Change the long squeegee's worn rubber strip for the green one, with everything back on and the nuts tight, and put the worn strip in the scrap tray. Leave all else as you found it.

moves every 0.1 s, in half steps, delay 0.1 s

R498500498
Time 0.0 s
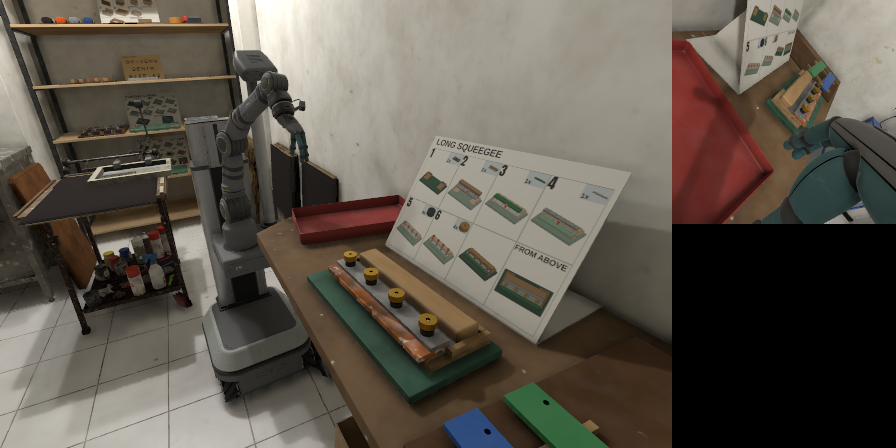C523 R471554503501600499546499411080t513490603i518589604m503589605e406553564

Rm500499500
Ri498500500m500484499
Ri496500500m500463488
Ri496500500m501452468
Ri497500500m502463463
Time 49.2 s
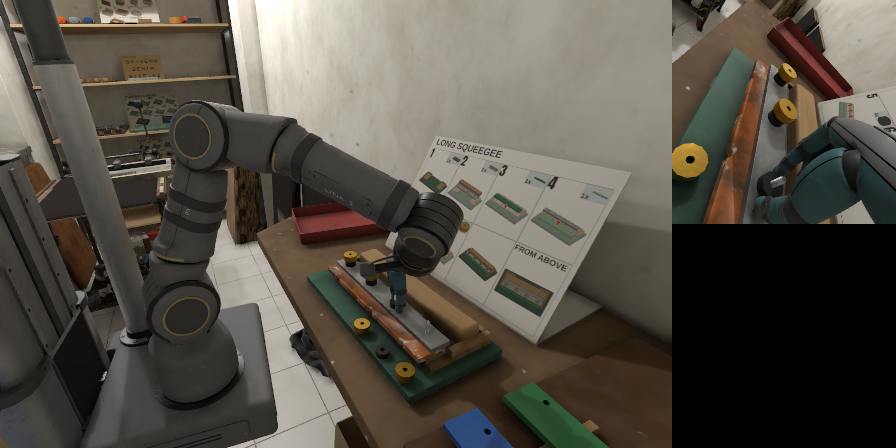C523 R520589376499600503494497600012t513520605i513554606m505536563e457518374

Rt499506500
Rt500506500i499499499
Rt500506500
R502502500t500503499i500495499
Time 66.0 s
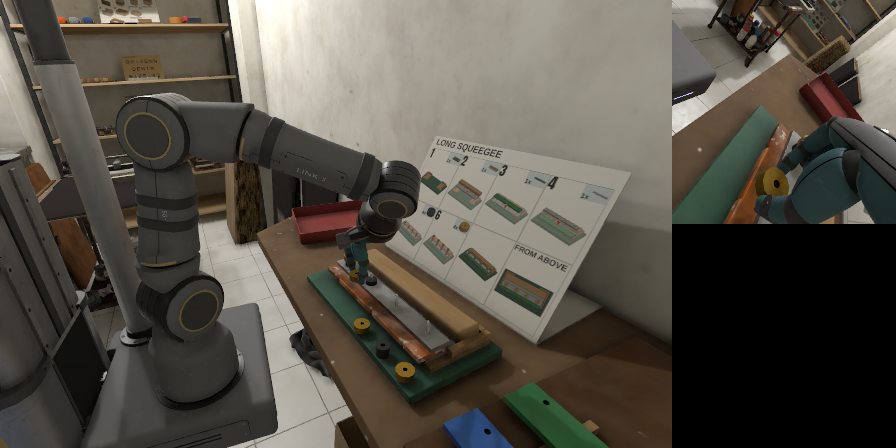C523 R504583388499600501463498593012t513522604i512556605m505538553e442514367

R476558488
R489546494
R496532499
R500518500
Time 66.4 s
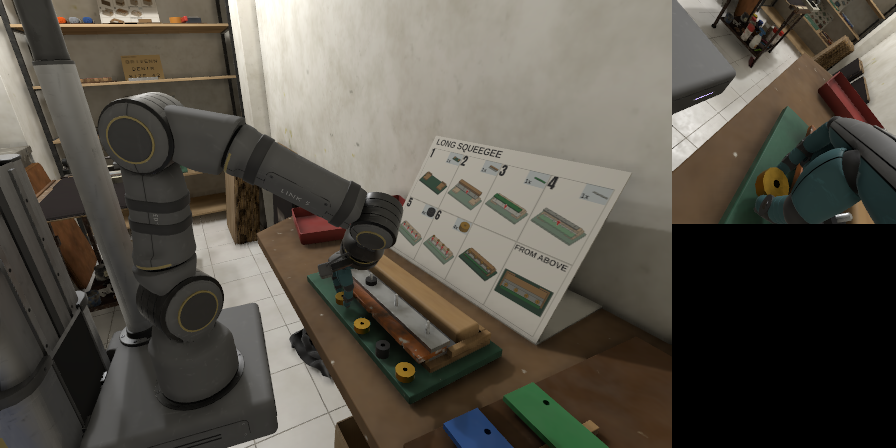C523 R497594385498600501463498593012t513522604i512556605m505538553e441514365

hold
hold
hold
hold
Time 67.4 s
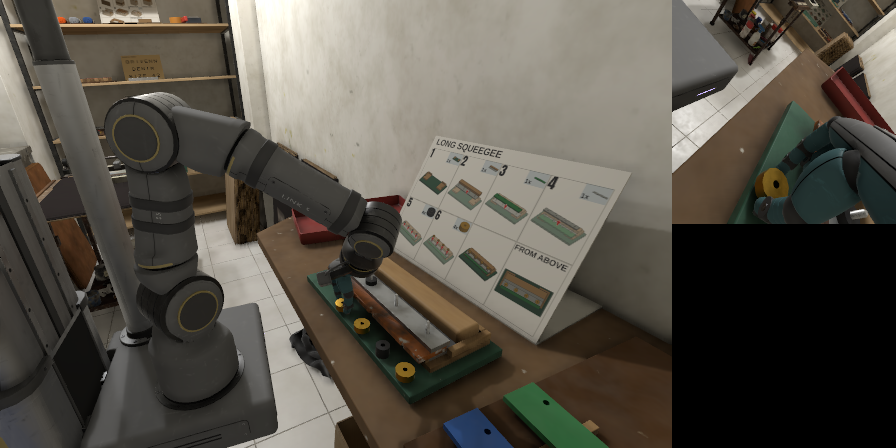C523 R497596385498600501464498593015t513520604i512557606m505538553e442514366

R500482500t500494500i500506500m500499504
R502464502500502500500t500496500m500499506
R515442509500510500500m500499507
R533430518500520500500m500500505
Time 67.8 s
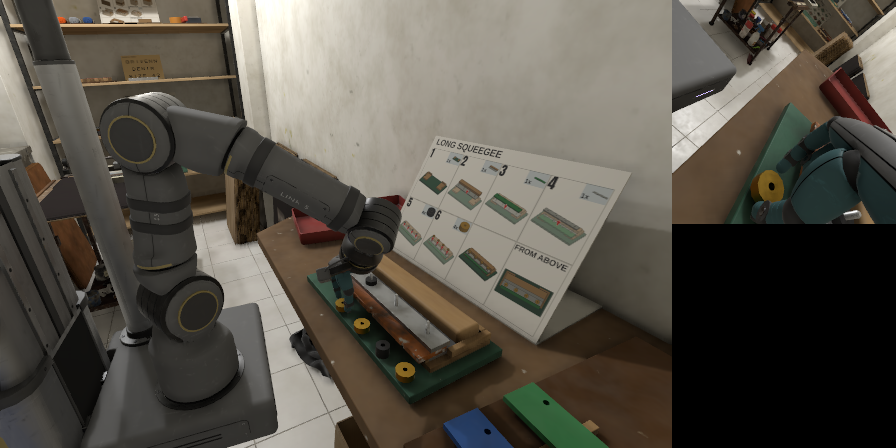C523 R497594385499600501465499593021t513515604i512563606m505537556e440514364

R563438535502534500500m500500504
R581458547504544501500
R572488543504538501500
R549510531502528500500
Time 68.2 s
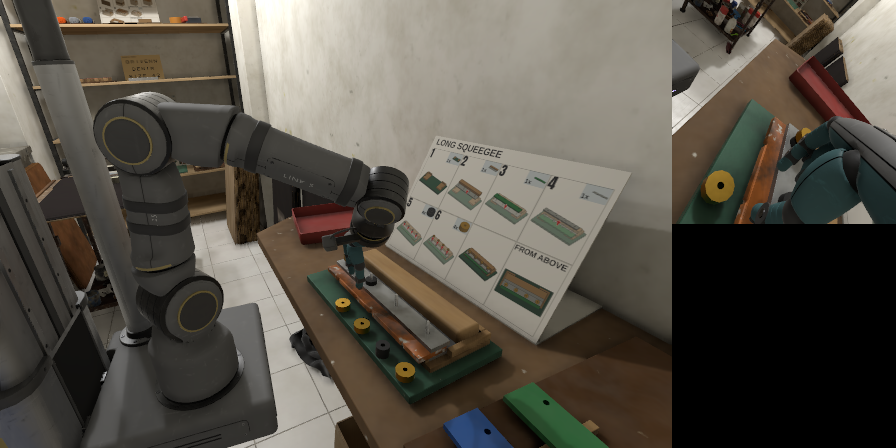C523 R505584390499600502480498598023t513515604i512564606m505536562e440514365

R524516514
R509512506
hold
hold
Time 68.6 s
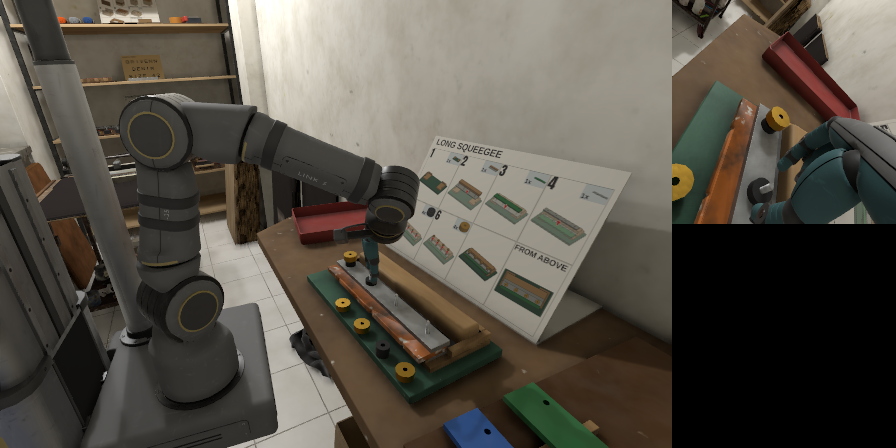C523 R511585394498600502492497600023t513515604i512564606m505536562e444514369

hold
R500508498t500503500i500496500
R500518498t500505500i500494500
R500522498t500505500i500494500
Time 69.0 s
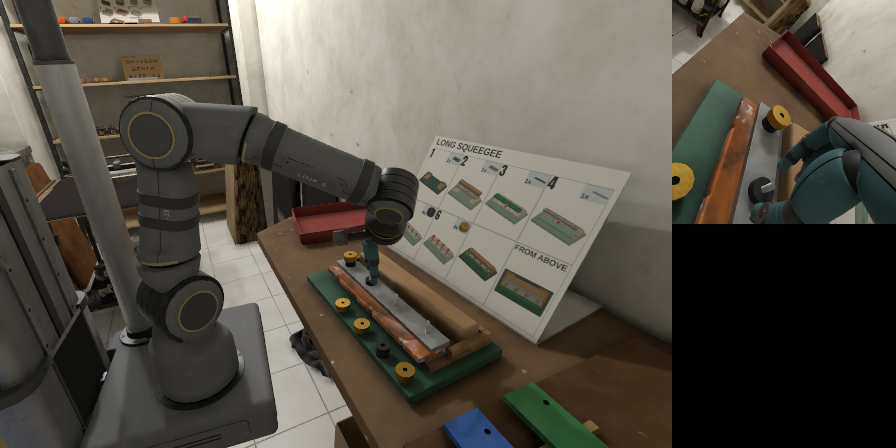C523 R511586394499600503492497600021t513516604i513562606m505536562e444514369

R500518498t500505500i500494500
Rt500504500i500494500
R500506498500502498500t500504500i501494500
Rt500504500i501493500
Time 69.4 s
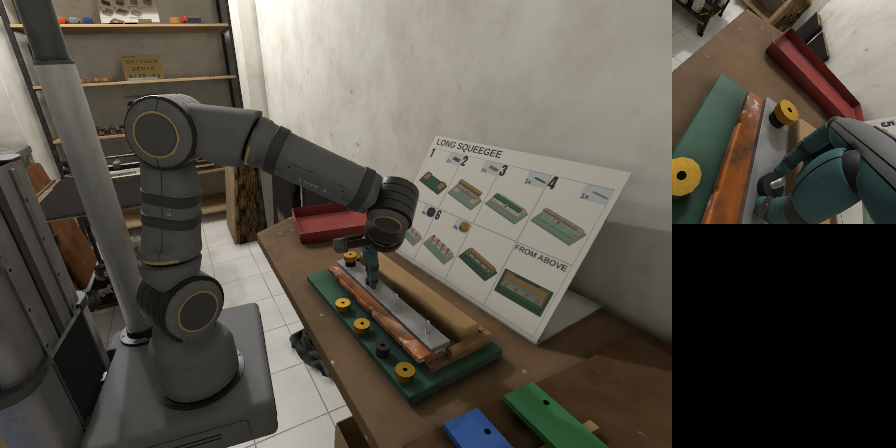C523 R511589394499600503492497600012t513521605i513555606m505536562e445514370

Rt500505500i501493500
Rt500505500i500498499
Rt500502499i501495498
Rt500506498i501491497m500500499
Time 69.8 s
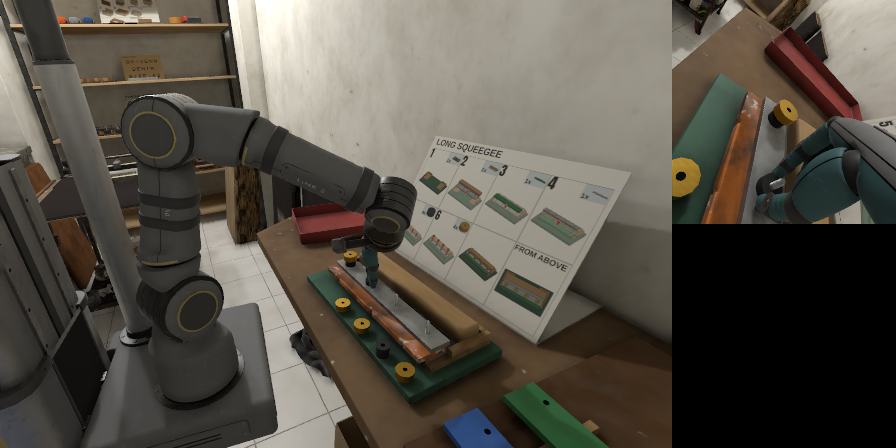C523 R511589394500600503493497600009t513523605i513553606m505536562e444514370

R502502500t501509497i502487496m500500497
R502494500
R502484498m500500497
R502472498i501489497m500500497
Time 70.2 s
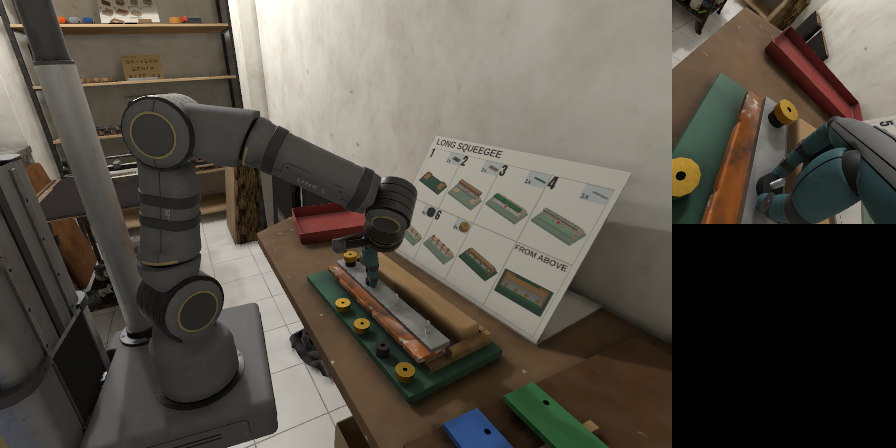C523 R511589394500600503493497600008t513523604i513551606m506536560e444514370

R503464496
R503464496
R498468498500498502500m500500497
R484478501502490502500
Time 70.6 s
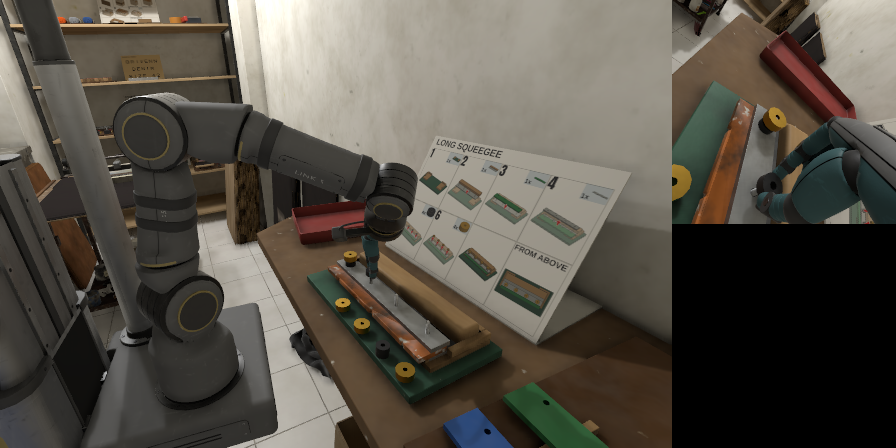C523 R511584394500600503493497600008t513524604i513552606m506537557e443514368

R464492508500478500500
R434512517500468500500t500509498m500500498
R411528523500464500500e461502446
R405544522500464500500e463504447
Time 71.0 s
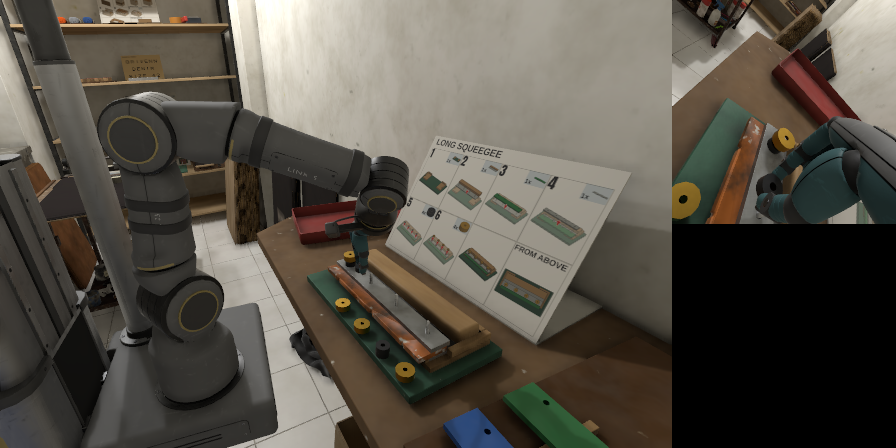C523 R504583395499600503481497598008t513523604i513551606m506537554e440514365

R414554517500466502500m500501499e476504461
R446558509500476502500
R475556504500486502500
R494546501
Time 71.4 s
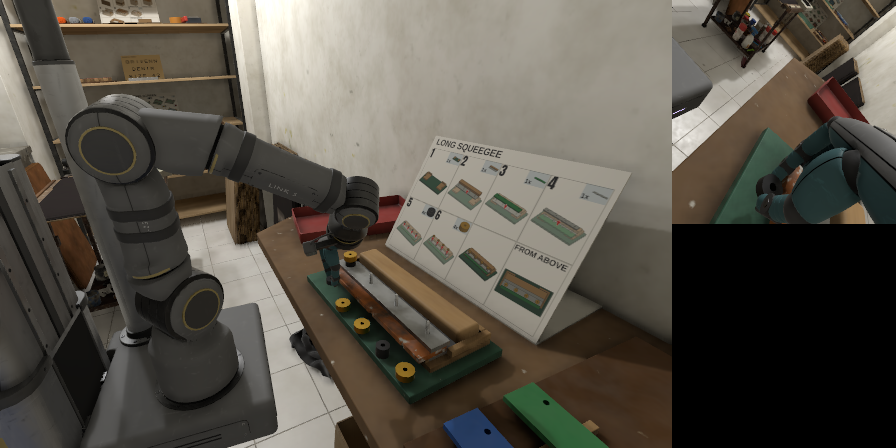C523 R491591397498600502464497593009t513523604i513551606m506538553e435514358

R500532500
hold
hold
R502502500
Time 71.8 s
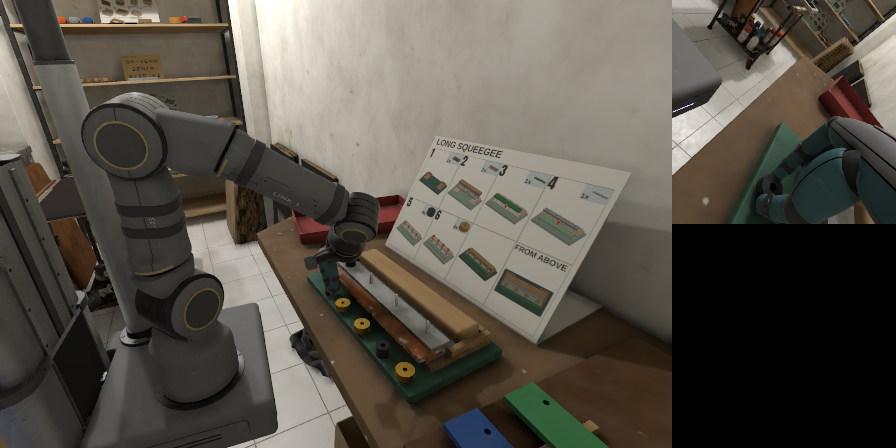C523 R491596398498600502462497593009t513523604i513551606m506538553e437514361

hold
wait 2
R500500500500502500500t500505499i501495499
R500500500500504500500t500501500i500499500
Rt500499500i500501500
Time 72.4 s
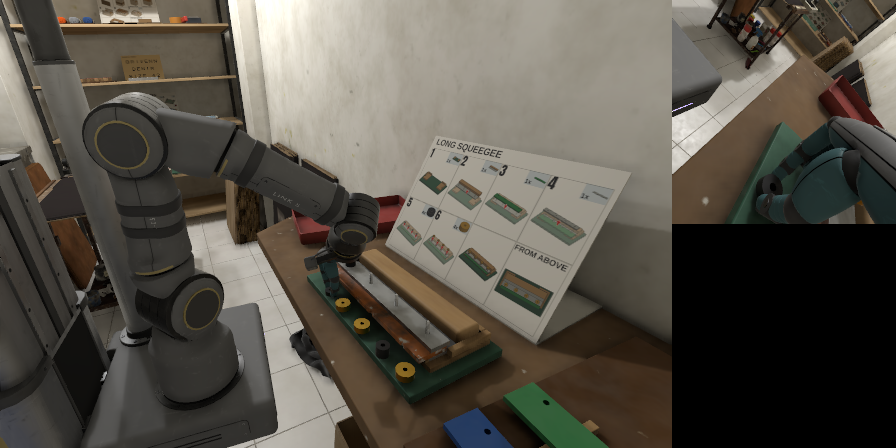C523 R491597398498600502463497593009t513522604i513551606m506538553e438514361

Rt500498500i500501500
Rt500498500i500502500
R500496500t500497500i499503500
R502480498t500492500i500511499m500499503
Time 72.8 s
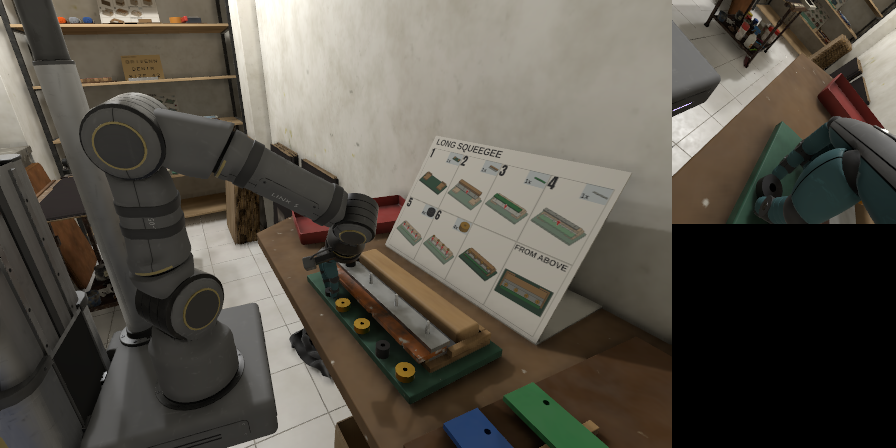C523 R491597398498600502464497593012t513520605i513553606m506538553e437514361

R504458501500504500500t500489500i500513499
R511436508500518500500t500492500m500499507
R517422519500536500500t500497500m500499506
R531430534500560500500m500500505
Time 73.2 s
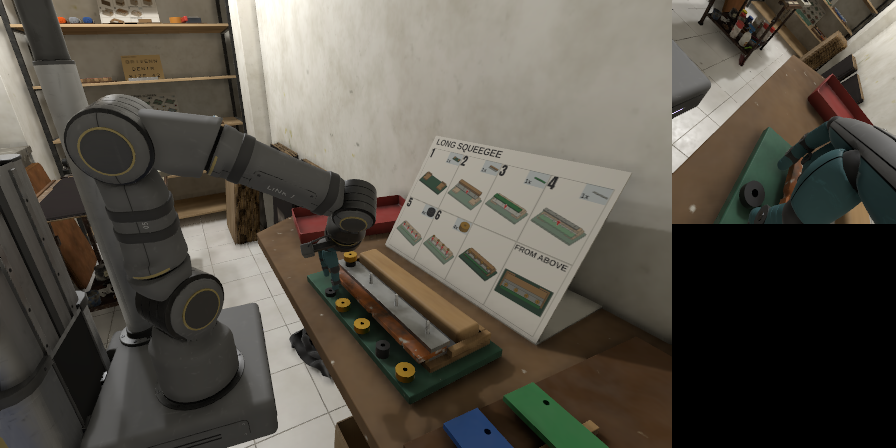C523 R492590399498600502469497595027t512511605i513566605m506536558e435514357

R540448548500578500500m499500503
R545464557500588500500
R545474557500588500500
R537490545500572500500
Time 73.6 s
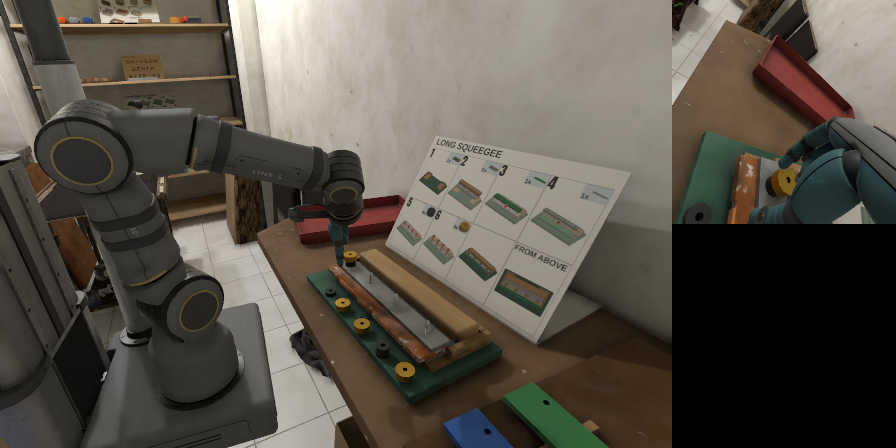C523 R497581407499600502511498599027t512511605i513567605m505536562e429515353

R527504531500550498500
R515512517500526498500
hold
hold
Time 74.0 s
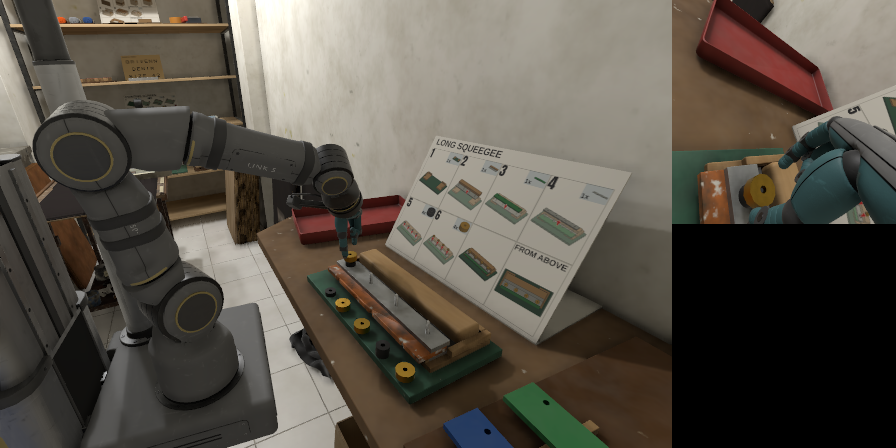C523 R501581412500600502538499592027t512512605i513567605m505536562e427515355

hold
hold
R501508496
R501516496
R501522496
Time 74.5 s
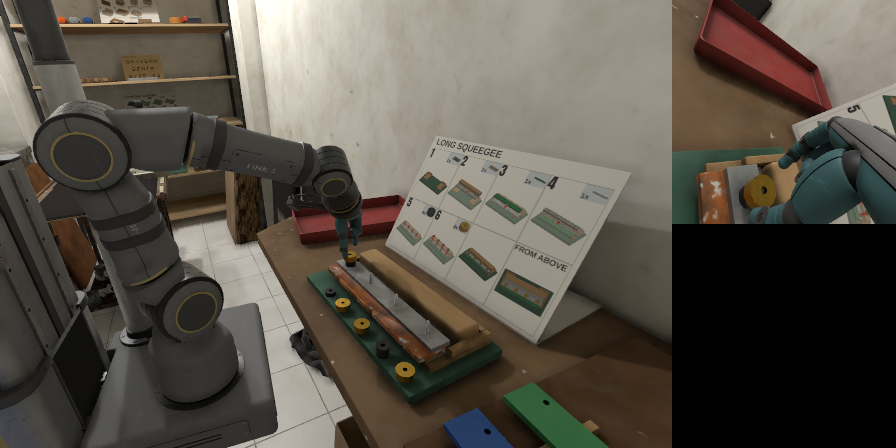C523 R501582412500600502539498592027t512512605i513567605m505536562e427515355

R500524498
R500520498
hold
R502506500
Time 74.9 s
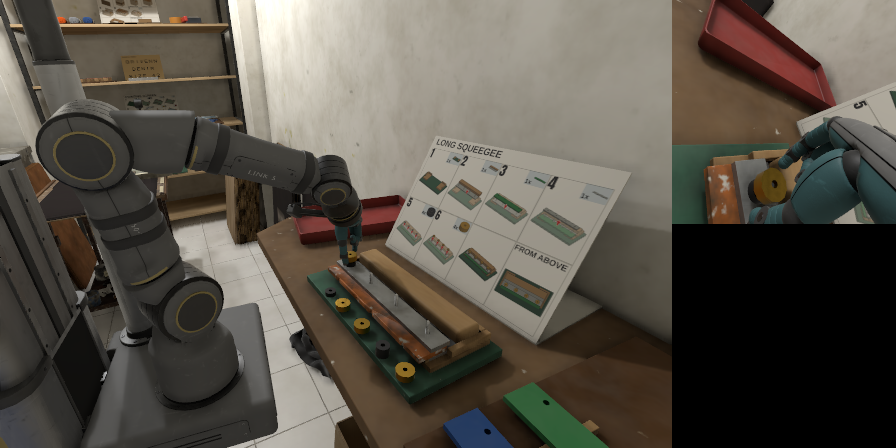C523 R501585412500600502539498592027t512512605i513567605m505536562e428515355

hold
hold
hold
R523500510
